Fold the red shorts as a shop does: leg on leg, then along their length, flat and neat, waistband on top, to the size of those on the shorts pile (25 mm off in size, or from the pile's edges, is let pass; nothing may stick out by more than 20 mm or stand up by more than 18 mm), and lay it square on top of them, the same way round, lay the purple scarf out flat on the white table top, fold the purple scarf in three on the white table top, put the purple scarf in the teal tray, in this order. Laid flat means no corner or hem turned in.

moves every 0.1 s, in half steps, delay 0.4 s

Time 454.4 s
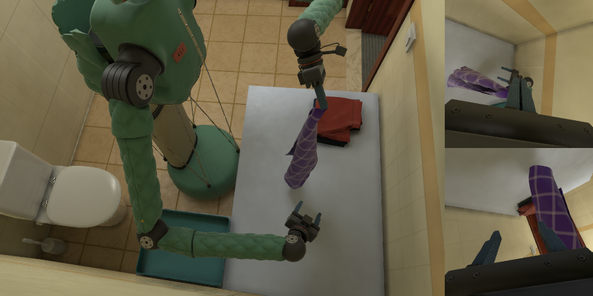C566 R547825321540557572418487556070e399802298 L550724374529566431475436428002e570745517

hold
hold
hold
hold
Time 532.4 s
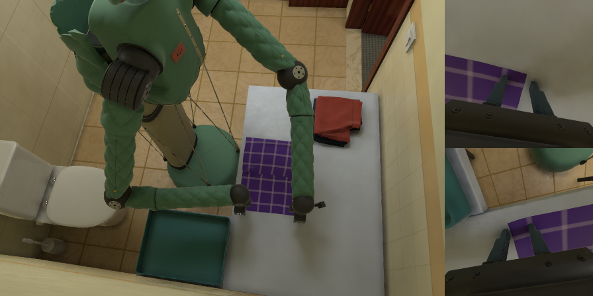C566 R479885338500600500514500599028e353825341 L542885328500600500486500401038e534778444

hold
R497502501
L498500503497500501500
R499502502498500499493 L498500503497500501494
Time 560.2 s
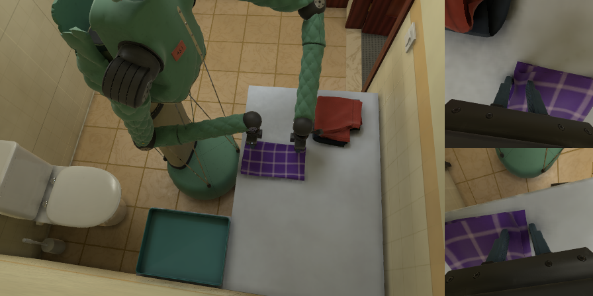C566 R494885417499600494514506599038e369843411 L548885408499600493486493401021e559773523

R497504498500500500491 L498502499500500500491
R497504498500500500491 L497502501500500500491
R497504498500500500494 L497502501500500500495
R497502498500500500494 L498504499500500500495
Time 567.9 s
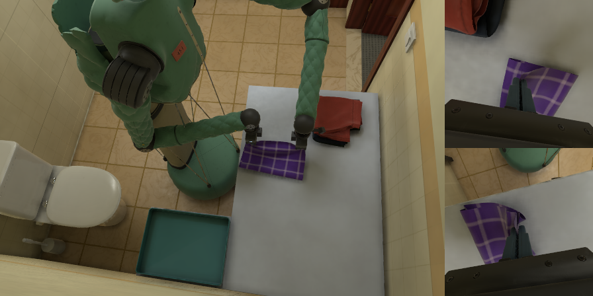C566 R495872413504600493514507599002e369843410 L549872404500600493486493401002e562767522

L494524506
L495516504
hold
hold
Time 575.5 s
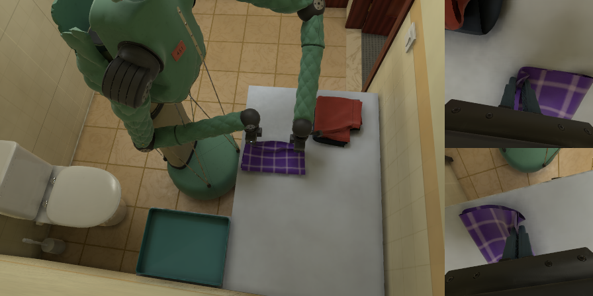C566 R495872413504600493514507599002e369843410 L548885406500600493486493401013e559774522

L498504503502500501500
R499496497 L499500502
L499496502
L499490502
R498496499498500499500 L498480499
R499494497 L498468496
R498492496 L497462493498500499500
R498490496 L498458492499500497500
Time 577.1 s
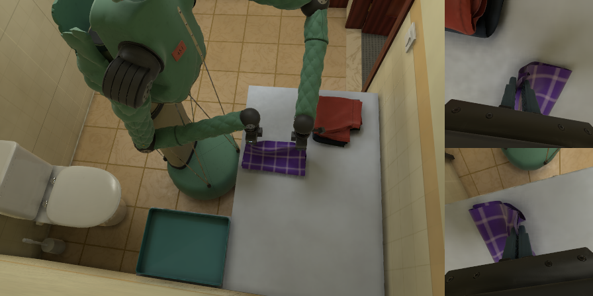C566 R496868410505599491515508599002e370843408 L549871403501600492486492401012e562768523

hold
R497498501
hold
hold
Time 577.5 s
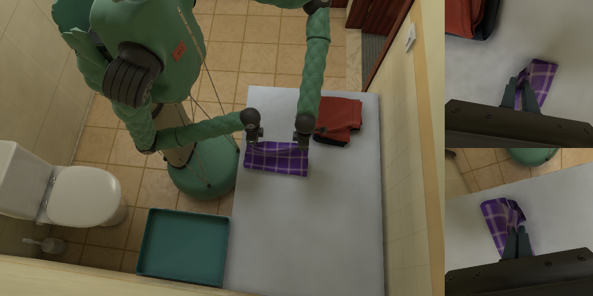C566 R497863407507599490515509599002e371844407 L550865400503600491486491401012e563765521

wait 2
R500488493499498497500 L500488493501500498500
R503478485 L504476486
R506466476499500494500 L509464475499500497500e509480475
R509458468499500494500 L513456465499500494500
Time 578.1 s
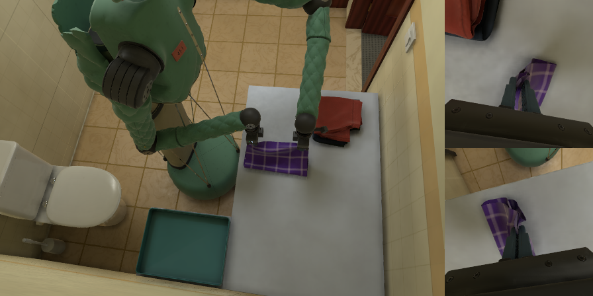C566 R497863407507599490515509599002e372844407 L550864400503599490486491401012e563765522

R512450463499500494500 L516448460
R516450458498500492500 L516448460501500496500
R517450459498500492500 L517446459499500494500
R519452460497500493500 L517450459499500494500
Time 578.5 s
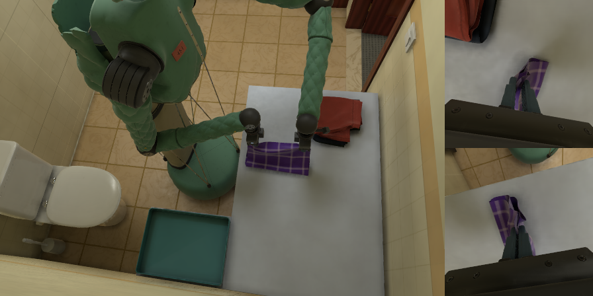C566 R498858404510599489514509599002e373844405 L552859396505599490486491401012e564763519

R519454460497500493500 L518450457499500494500
R517456459497500493500 L520450455498500496500
R520456455497500493500 L522454455498500496500
R521456454497500493500 L522454452499500494500
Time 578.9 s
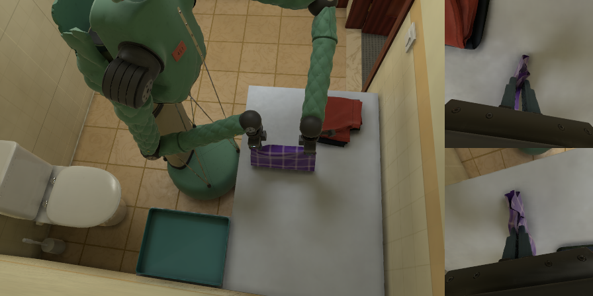C566 R502847395515598489515509599002e377845401 L556848387508599490486491401012e567757513

R521456454497500493500 L522454452499500494500
R517460459499500494500 L521460457498500496500
R514468468499500494500 L515470467498500496500
R510480478 L510478478
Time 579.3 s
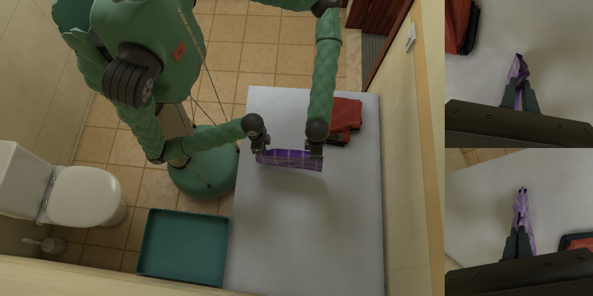C566 R507838386520597487515510598002e384846395 L561839377511599489485490402012e568753506

R504490491
L498494499
hold
hold
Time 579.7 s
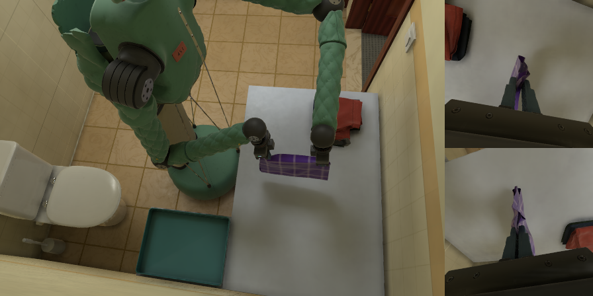C566 R511831377524596486515511598002e391846390 L565832369514598488485490402012e568749498

hold
hold
R499496502 L498496503
R499496504 L499496504
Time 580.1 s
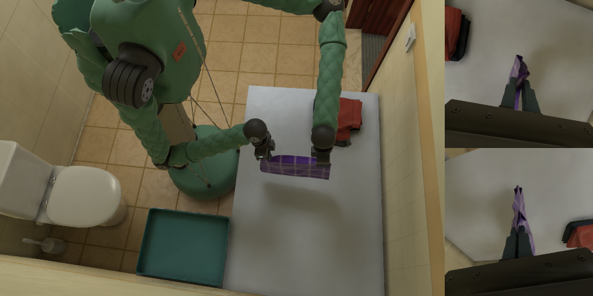C566 R511830376524596486515511598002e392846389 L565831368514598488485490402012e568748497

L499498504
L498498503
hold
hold
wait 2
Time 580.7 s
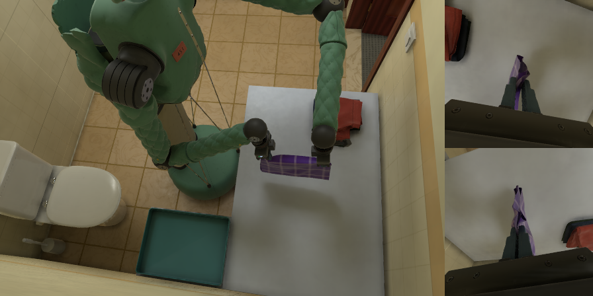C566 R511830377524596486515511598002e392846389 L566831368514598488485490402012e569748497

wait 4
B500500499
B500500493
B500500481
B500500468
B500500457
B500500445
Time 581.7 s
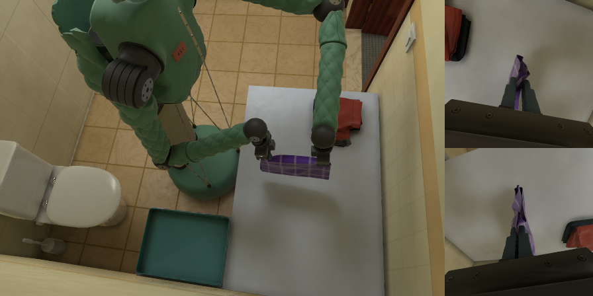C566 R511830376524596486515511598002e392846389 L565831368514598488485490402012e569748497

B500500437
B500500429
R497498501 B500500425
B500500422
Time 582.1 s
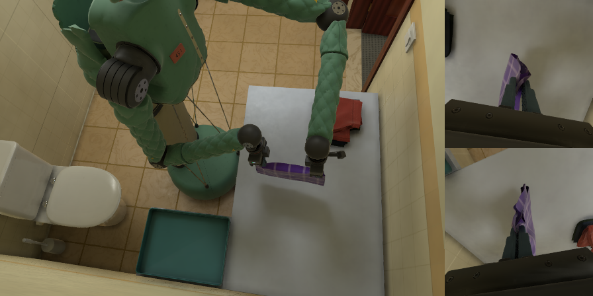C566 R504830368522596483524511596002e386846391 L557831354513598486476489403012e571749482

B500500422
B500500425
B500500429
B500500438
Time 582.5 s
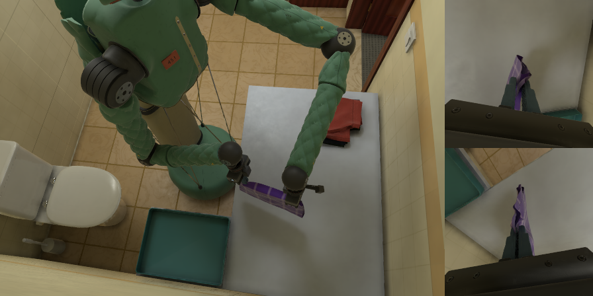C566 R482830349519596480543511590002e372846396 L532831325510598484457490410012e572748448

B500500444
B500500455
B500500467
B500500480
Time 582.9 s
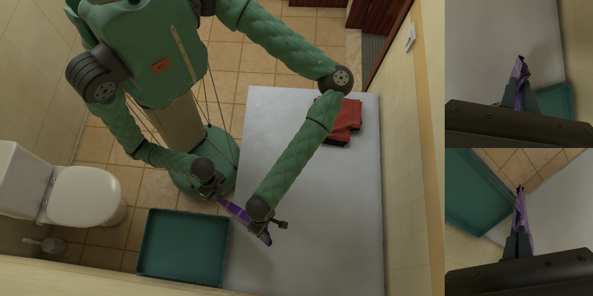C566 R455830334514596476562511578002e358846404 L498831300506598483439490422012e565748411

hold
hold
hold
hold
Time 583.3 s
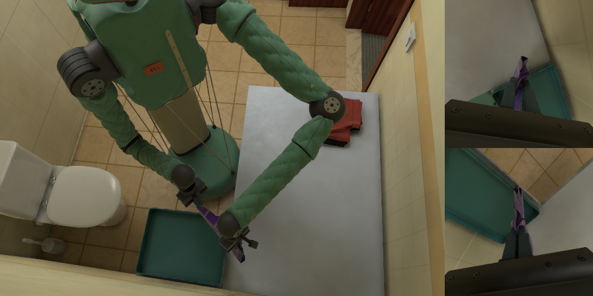C566 R437830328510596474572511569002e350846411 L475831288504598482428490431012e556748389

hold
hold
hold
hold
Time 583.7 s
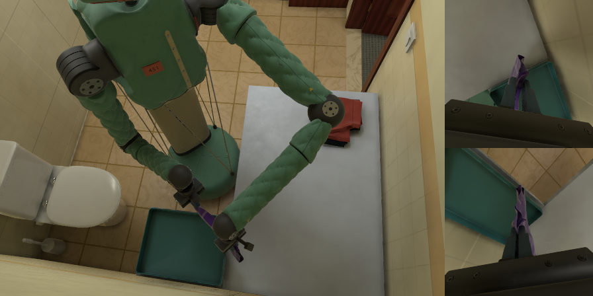C566 R436830328510596474573511568002e350846411 L473831287503598482427490432012e555748387

hold
hold
hold
hold
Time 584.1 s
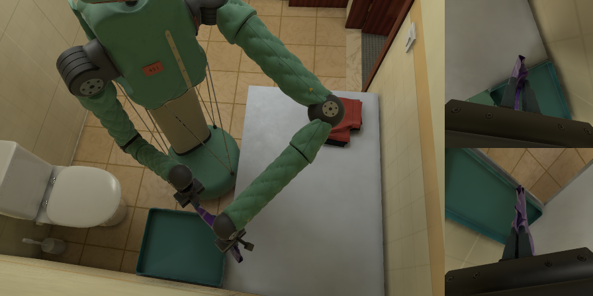C566 R436830327510596474573511568002e350846411 L473831287503598482427490432012e555748387

hold
R494492498499498502500 L497492501499498502500
R487488494498496503500 L496488499498496503500
R478484486498494506500e503500473 L491486496497494505500
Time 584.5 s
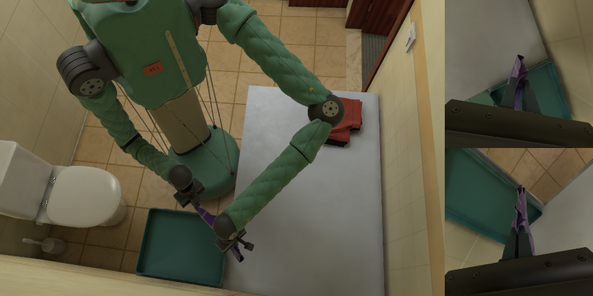C566 R436830328510596474573511568002e350846411 L473831288503598482427490432012e555748387

R473482480497492508500e541504507 L484486495497492508500
R469484475496492509500e584504547 L481486492496490509500
R465488473498490511500e585502546 L479488491495488508500
R459492471497488512500e531500504 L479490489493488510500
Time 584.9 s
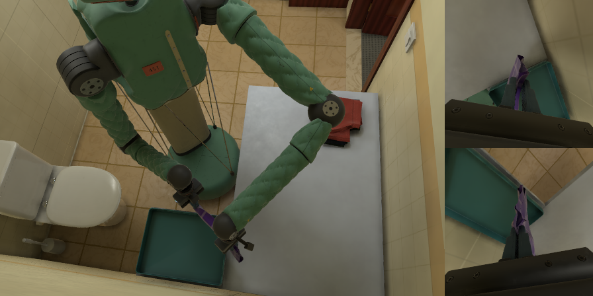C566 R435829327509596474571512569002e349846410 L473830287502598481429488431012e555749387

R454496465494488513500 L474494488493486510500
R450498460493486510500 L470498488493484507500
R446498458493484510500 L465500487492482509500
R445498457492484512500 L465500487492484509500
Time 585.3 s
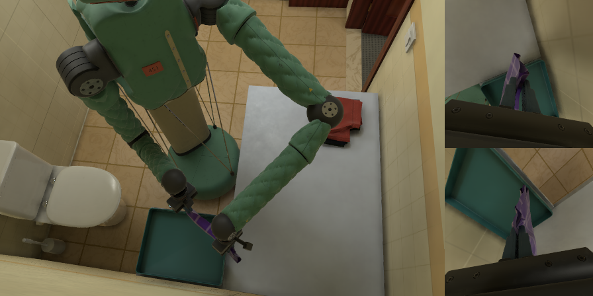C566 R428827321505596473566517573002e360846417 L469828285498598478435482426012e554750387

R446498458492484512500 L467498488492484509500
R448498459493484510500 L468498491492482509500
R449498457493484510500 L468500491492482509500
R452498459492484512500 L469498489492484509500
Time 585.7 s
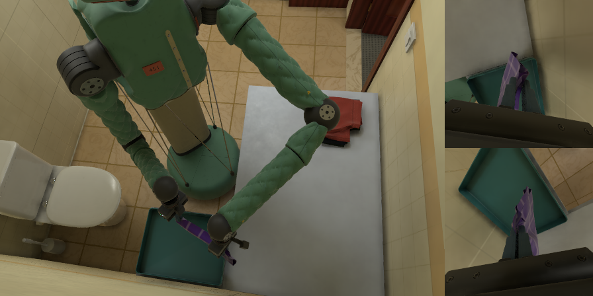C566 R418827312500595469556525579002e351846410 L463828282494596473445474420012e552754387

R451498461492484512500 L469500489492484509500
R456500464493484507500e455488473 L471504490493484507500
R461502465494486506500 L471504493494486506500
R464504467494488506500 L473506494492486505500
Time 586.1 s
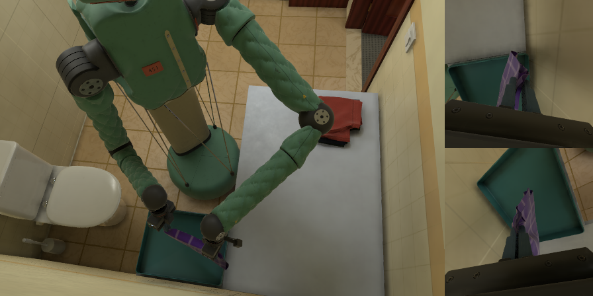C566 R406827303497593464544533584002e338844402 L456828279492594467457467416012e548759386

R467506466494488506500 L474510495492486505500
R468510469494486506500 L474512495495486504500
R468512472496486507500 L476512494495486504500
R468514472496486507500 L474516495495486504500
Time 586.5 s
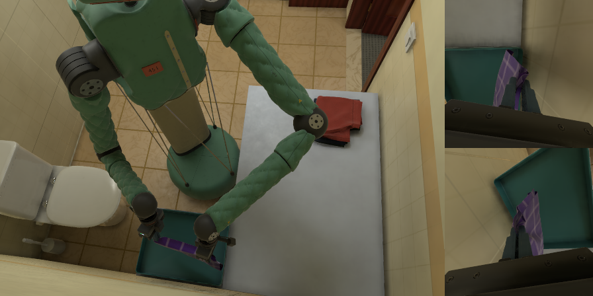C566 R397828294496591460532540586002e326841398 L449829276491592462469461413012e544764385

R473512473494488506500 L476514496495488504500e474518492
R480508480495492504500 L481510500495490504500
R488506490496494502500 L489508502496494502500
R495504497
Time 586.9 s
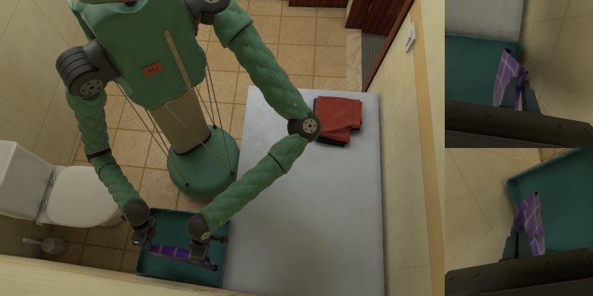C566 R389830287496590456521544587002e316837395 L443832274492590457480456412012e539770384

hold
hold
hold
hold
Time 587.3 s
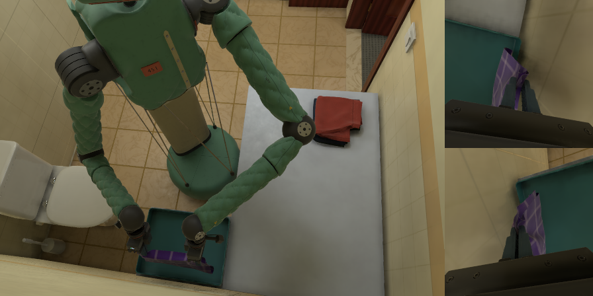C566 R385833282496588453514547587002e309835394 L439836274493588454487453413012e536773383

hold
L499496502
R499496504 L498496503
hold
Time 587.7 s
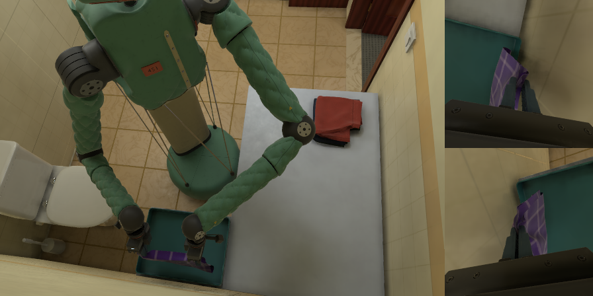C566 R385834281496588453513547587002e309834394 L439836274493588453488453413012e536773383

hold
hold
hold
hold
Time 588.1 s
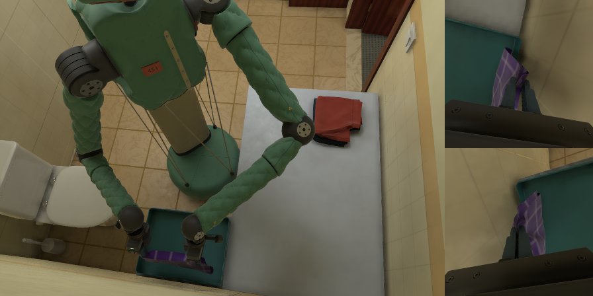C566 R384834281496588453513547587002e309834394 L438836273493588453488453413012e536773383

hold
hold
hold
hold
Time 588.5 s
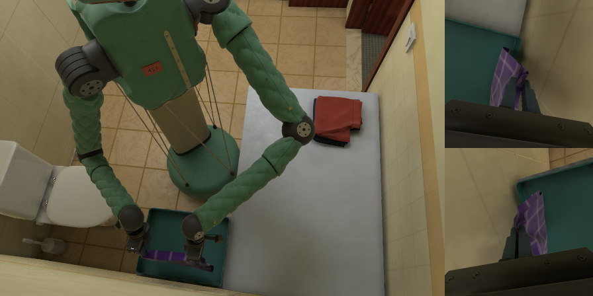C566 R385834281496588453513547587002e309834394 L438836274493588453488453413012e536773383

R499498497 L501500498
R499502490 L502504494
R499508480 L502508489
R498514477499500502500 L500512488
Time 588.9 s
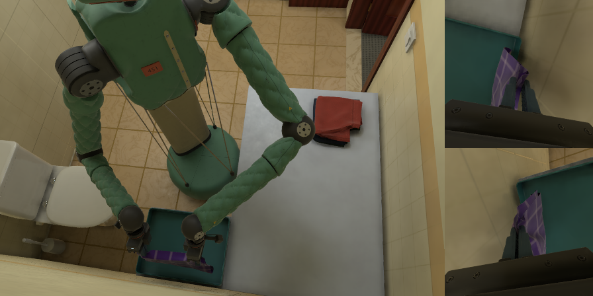C566 R384834281496588453513547587002e309834394 L438836274493588453488453413012e536773383

R499518480 L499516490497498501500
R498518484499500502500 L500518493
R498518489499500502500e511504490 L501518496
R500516493499500502500 L501518498
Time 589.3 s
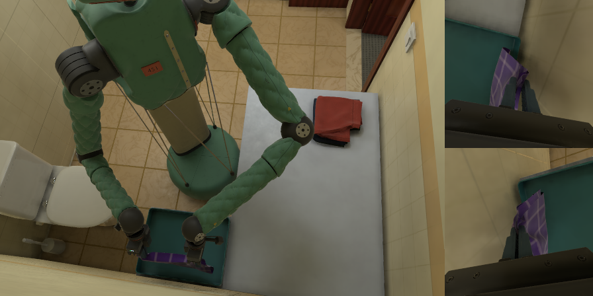C566 R384835279496588453513547587002e309834393 L439837272493588453488453413012e534774383

R501518498 L503520502498500499500
R501520503499500502500 L505520503
R501522513 L505520510497500501500
R502520518497500501500 L505518515
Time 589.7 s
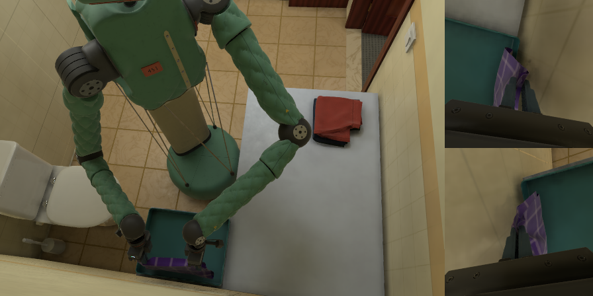C566 R384840274495588452513548587002e309834392 L438842269493588452488452413012e532776382

R504520527 L505520522
R504520531 L506520528
R503522533497500501500 L505522529498500499500
R503522533 L505522529497500501500
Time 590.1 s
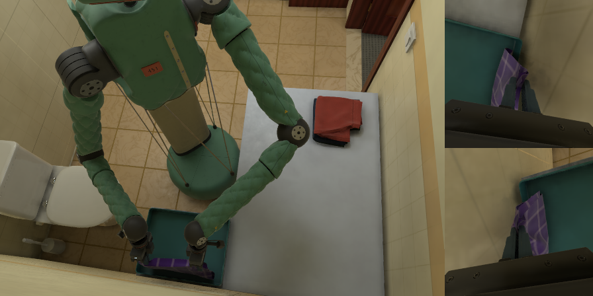C566 R384845275495588452512548587002e309835394 L439847270493587452488451414012e532778384

R504524531 L504522527
R504526531499500502500 L504522527
R504526531 L503524528497500501500
R504526534497500501500 L504524531
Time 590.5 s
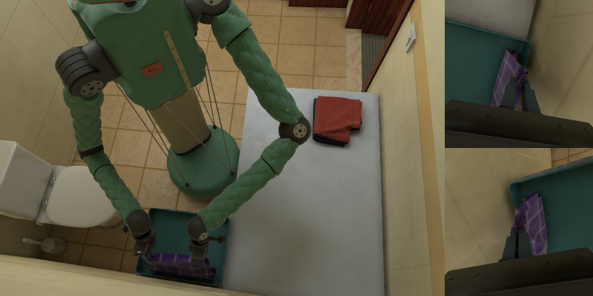C566 R385850280495587451512550586002e308835400 L440852274493587451488450414012e533782387

R506528535 L505524532
R506528538496502502500e510504533 L504526534498500499500
R505526537 L505526532497500501500
R505526537499500502500 L504524531497500501500
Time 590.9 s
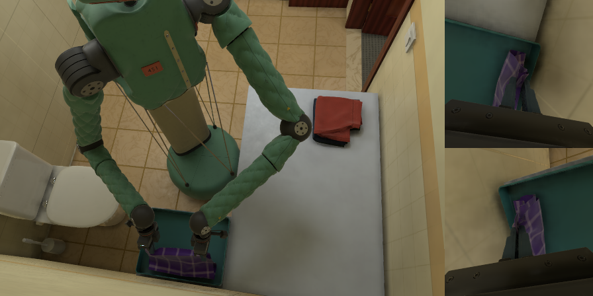C566 R386856286494586450512550586002e307835407 L441857280493586450489449415012e535786392

R503528535 L504524531e505512515
R503528535499500502500 L504524531497500501500
R503526533497500501500 L504524531
R504526531 L504524531
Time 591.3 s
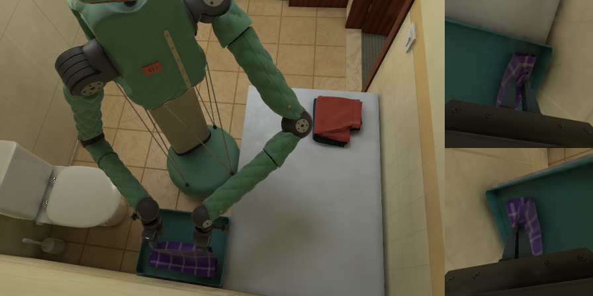C566 R387862294493585448512552584002e307835415 L442863286493585448489448415012e537789397

R505526532 L503524528
R504524534497500501500 L504524527498500499500
R503524533 L504522527
R505522529 L502520525
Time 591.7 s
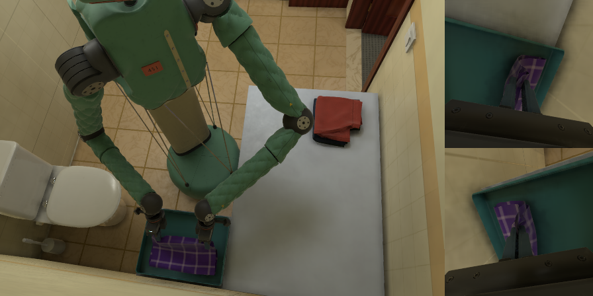C566 R387869301492585447511553584002e306835422 L442869293492584447489446416012e539793402

R504518524 L501516520
R502512516 L501510513499500502500
R502504508 L502504508
hold
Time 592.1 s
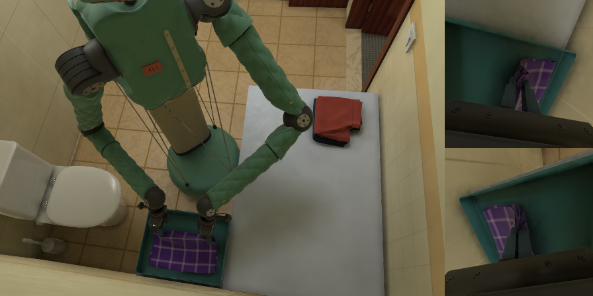C566 R388875307492584446511554583002e305834429 L443875298493584447489446417012e539796406

hold
hold
hold
R501496506497500501507 L503496507498500499514
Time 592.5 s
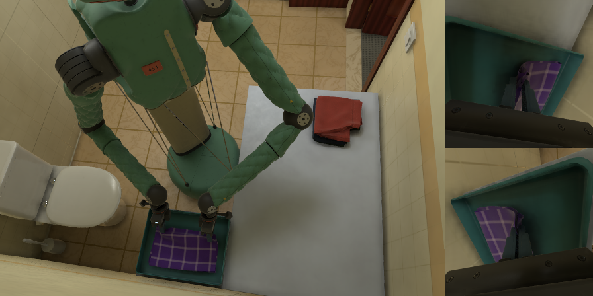C566 R389878310492584446511554583002e306834431 L443878301492584446489446417012e540798409

R502496508494500501514 L503494509496500499513
R502496511494502501500 L503494514493500500500
R501496513496502499505 L503496514496500499504
R503494514497500501500 L500496514497502501500
R501494513499500502505 L498494513497502501509
R501494513 L500494514
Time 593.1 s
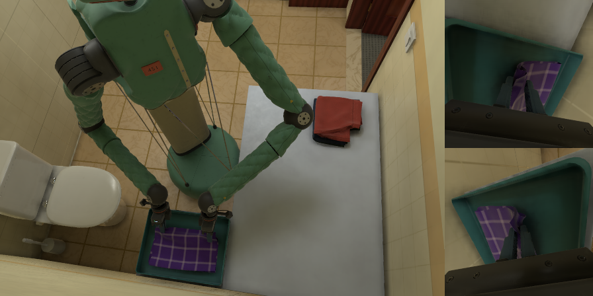C566 R389878311492583445511556582016e305833432 L443878302492583445489444418026e540798410

R503492514 L503492514
hold
L501496506
R501496503
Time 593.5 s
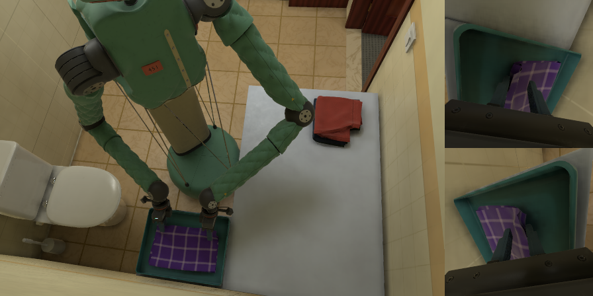C566 R389877313491582443512558581026e306833435 L444877304492582443488442419034e542799413

L501498503
hold
hold
R500488514 L501488513503500499500
